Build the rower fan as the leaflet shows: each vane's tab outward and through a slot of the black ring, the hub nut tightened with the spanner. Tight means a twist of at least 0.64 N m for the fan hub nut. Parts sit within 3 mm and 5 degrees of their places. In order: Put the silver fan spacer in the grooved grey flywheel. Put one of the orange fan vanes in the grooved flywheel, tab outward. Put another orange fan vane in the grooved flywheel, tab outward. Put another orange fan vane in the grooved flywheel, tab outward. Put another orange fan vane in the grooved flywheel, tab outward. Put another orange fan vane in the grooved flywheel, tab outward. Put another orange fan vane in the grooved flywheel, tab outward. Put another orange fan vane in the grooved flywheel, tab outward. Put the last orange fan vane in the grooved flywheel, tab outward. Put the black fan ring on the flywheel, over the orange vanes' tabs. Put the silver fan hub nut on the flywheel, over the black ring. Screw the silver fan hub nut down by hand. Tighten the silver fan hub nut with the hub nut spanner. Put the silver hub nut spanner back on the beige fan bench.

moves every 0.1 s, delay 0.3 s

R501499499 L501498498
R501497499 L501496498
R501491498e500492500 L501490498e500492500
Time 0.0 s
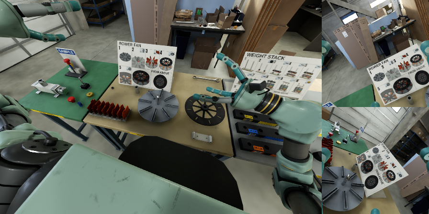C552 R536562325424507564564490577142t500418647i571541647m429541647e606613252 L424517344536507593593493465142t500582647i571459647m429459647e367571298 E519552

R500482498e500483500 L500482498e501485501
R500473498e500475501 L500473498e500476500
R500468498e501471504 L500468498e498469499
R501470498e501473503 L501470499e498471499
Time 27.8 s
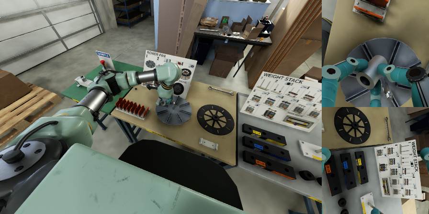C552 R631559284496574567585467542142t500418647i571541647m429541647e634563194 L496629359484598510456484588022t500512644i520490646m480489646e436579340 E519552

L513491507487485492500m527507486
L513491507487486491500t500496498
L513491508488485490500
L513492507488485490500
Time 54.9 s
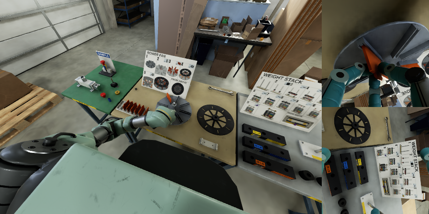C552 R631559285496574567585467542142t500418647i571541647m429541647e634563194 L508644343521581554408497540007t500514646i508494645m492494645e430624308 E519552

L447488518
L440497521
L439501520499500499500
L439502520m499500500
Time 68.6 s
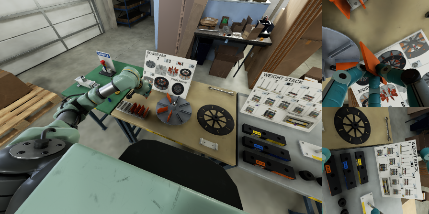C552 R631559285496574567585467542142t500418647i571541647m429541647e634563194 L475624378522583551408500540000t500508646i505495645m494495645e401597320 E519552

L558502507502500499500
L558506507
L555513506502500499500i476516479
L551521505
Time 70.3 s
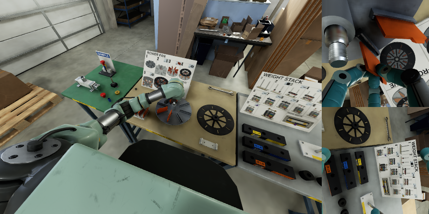C552 R631559284496574567585467542142t500418647i571541647m429541647e634564194 L525641384523580555408500540000t500508646i505494645m495495645e447607326 E519552

L499505500
L499505499
L498504498
L497502497500499500500
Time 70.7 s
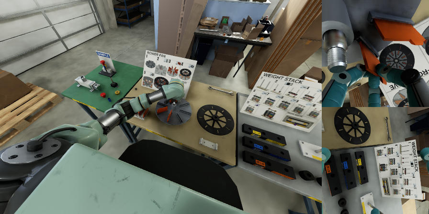C552 R631559284496574567585467542142t500418647i571541647m429541647e634564194 L525642384521581555408496540000t500508646i505494645m495495645e448607326 E519552

L498500497499499500500
L499500499497500501500
L500501501495500502500
L500503502495500503500
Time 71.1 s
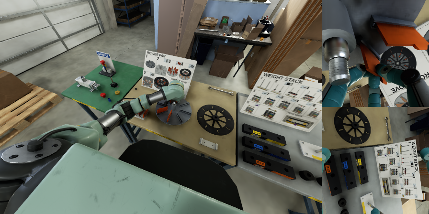C552 R631559284496574567585467542142t500418647i571541647m429541647e634564194 L525644384520581555408496539000t500508646i505494645m495495645e448608325 E519552

L500503502495500502500
L500503501
L500502501
hold
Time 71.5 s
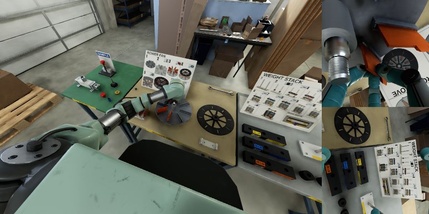C552 R631559284496574567585467542142t500418647i571541647m429541647e634564194 L525645384518584551408496539000t500508646i505494645m495494645e450607326 E519552

L499500499500500500500
hold
L499499499
hold
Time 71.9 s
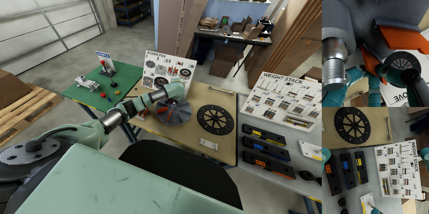C552 R631559284496574567585467542142t500418647i571541647m429541647e634564194 L525647385518585549408496539000t500508646i505494645m495495645e451606326 E519552

Lt500482489i481513485m518512486
Lt500494497i493505496m507504496
L500499499t500501500i501500500m499500500
L500498499t500502500i502499500m498499500
L499496499t500503500i503499500m497499500
L499485500t500503500i503498500m497498500
L497472499t500508499i507497500m493497500
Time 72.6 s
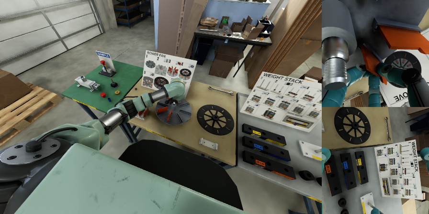C552 R631559284496574567585467542142t500418647i571541647m429541647e634564194 L525647385517585549408496539003t500511647i506494646m493494645e451606326 E519552

L490460498t500506499i507498500m493498501
L478458495t500504500i506499501
L461467492
L447479488i502500501
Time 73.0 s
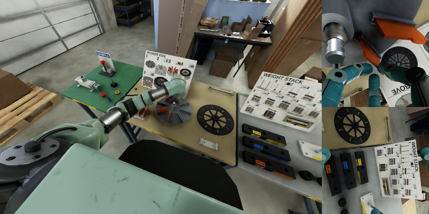C552 R631559284496574567585467542142t500418647i571541647m429541647e634563194 L525641384518585549408496539014t500516647i511491646m489491645e451605327 E519552

L438493486499500499500m499500501
L435499486
L435504486
L436506486
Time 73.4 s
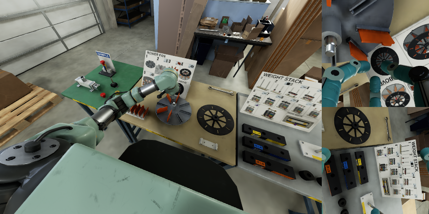C552 R631559284496574567585467542142t500418647i571541647m429541647e633564194 L511630381518585549408496539020t500519647i515491647m485491646e440603329 E519552

L437508485499500499500e440500476
L437510486e440498472
L437511486e441494469
L436512486e442487467
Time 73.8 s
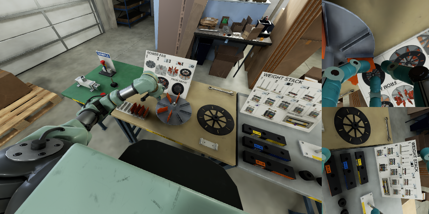C552 R631559284496574567585467542142t500418647i571541647m429541647e634564194 L485632376519585549408498539021t500519647i516491647m484491647e411603322 E519552

L437513486e443483464
L438515486499500499500e447479463
L444517488
L452518489
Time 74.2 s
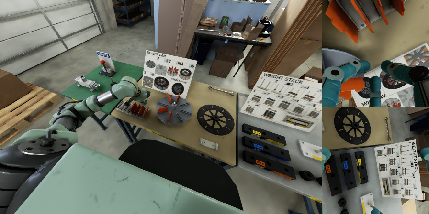C552 R631559284496574567585467542142t500418647i571541647m429541647e634564194 L462637370519585548408499540021t500519647i516491647m484491647e389599309 E519552

L467519493
L481517496
L492511498
hold
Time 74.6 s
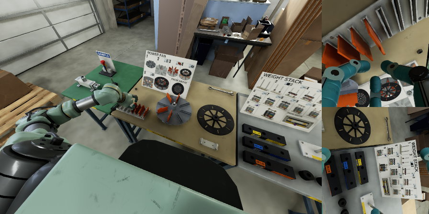C552 R631559285496574567585467542142t500418647i571541647m429541647e634564194 L445643367520586547408500540021t500519647i516491647m484491647e377593300 E519552

L499500499
hold
hold
hold
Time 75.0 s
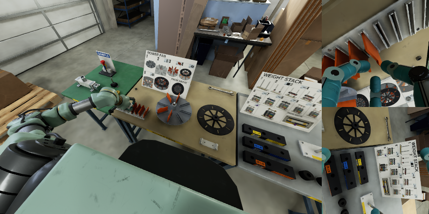C552 R631559285496574567585467542142t500418647i571541647m429541647e634563194 L442647367520586547408500539021t500519647i516491647m484491647e374592296 E519552

hold
L500499499
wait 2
L502505502
L504512506500501499500
L504518507
L502518506t500495500i496502500m504502500
L499517503i495503500m505503500
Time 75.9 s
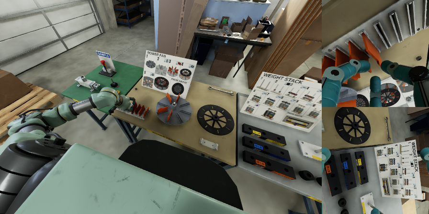C552 R631559285496574567585467542142t500418647i571541647m429541647e634564194 L442647367520586547408500539021t500519647i516491647m484491647e374592296 E519552

L499514500t500494500
L498509499t500494500i495503500m505503500
Lt500495500i495503500m505503500
Lt500499500i495503500m505503500
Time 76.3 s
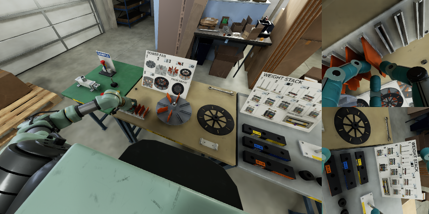C552 R631559285496574567585467542142t500418647i571541647m429541647e634564194 L444654369521586547408501540015t500515647i513492647m486492647e377597296 E519552

Li500500499m506504499
Lt500494497i494504496m506504496
L500497500t500484492i484510489m515509489
L500487499501501500500t500476486i475516481m523514481
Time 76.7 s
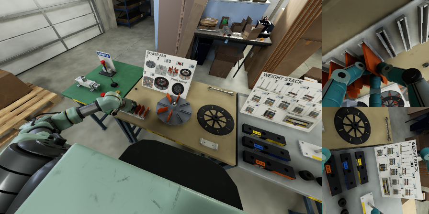C552 R631559285496574567585467542142t500418647i571541647m429541647e634564194 L443657369521586547408501540006t500511648i509494648m491494648e378598296 E519552

L501473499501502500500t500475484i474517478m525517478
L507457500501505499500i475517479
L515448501501509499500
L527447501501512499500i476517479
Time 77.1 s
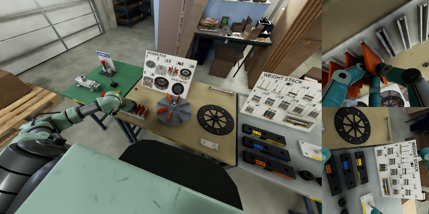C552 R631559285496574567585467542142t500418647i571541647m429541647e634564194 L443656369521586547409500540000t500510647i506495646m494495646e377597296 E519552

L538452501501512499500t500477485
L548460501501512499500
L553467502501512499500e536512533
L556473502501513499500i477518480m524517479e542514533
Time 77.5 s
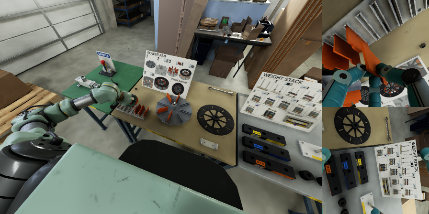C552 R631559285496574567585467542142t500418647i571541647m429541647e634564194 L449639370526585546413500549000t500509646i505495645m494495646e376590301 E519552

L558478502501512499500
L560482502501512499500
L560485502501512499500
L561488502501512499500
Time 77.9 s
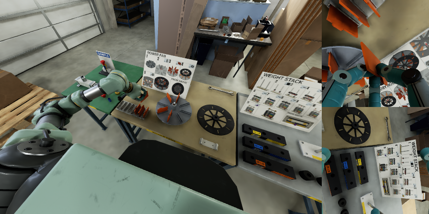C552 R631559285496574567585467542142t500418647i571541647m429541647e634563194 L468626370534584543422500562000t500509646i505495645m494495646e387593312 E519552

L561490502501512499500
L561493502501512498500i477519480m523518479e555507520
L561496502501512498500e555508516
L560502502501512498500e555509511
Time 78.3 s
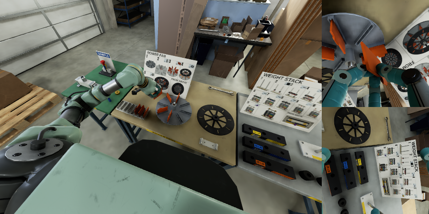C552 R631559284496574567585467542142t500418647i571541647m429541647e634564194 L490620371541583538432500573000t500509646i505495645m495495646e405595324 E519552

L559508502501512499500e554509507
L555519502501512499500
L549529501501512498500
L535538501501511498500
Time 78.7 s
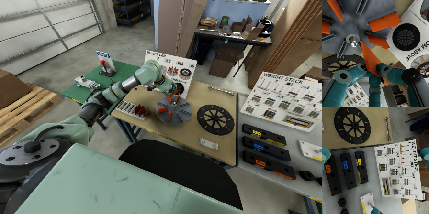C552 R631559284496574567585467542142t500418647i571541647m429541647e634563194 L514619372548582531444501583000t500509646i505496646m494496646e425598330 E519552

L521542501501509498500t500476484i479519480m523518479
L508537500501506499500
L501529499501503499500
L498515499
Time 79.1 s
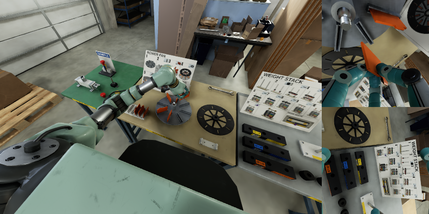C552 R631559284496574567585467542142t500418647i571541647m429541647e633563194 L533629373553581524458501591000t500509646i505496646m494496646e441602329 E519552

L498506499
hold
Lm522519480
hold
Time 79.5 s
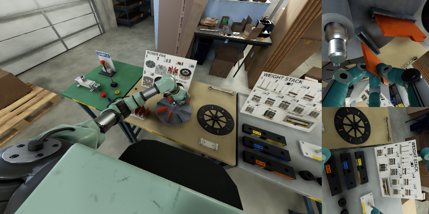C552 R631559284496574567585467542142t500418647i571541647m429541647e634563194 L535641373555581521463501593000t500509646i505496646m494496646e443607326 E519552

hold
hold
L498498500t500475484i480519481
hold
L498498500
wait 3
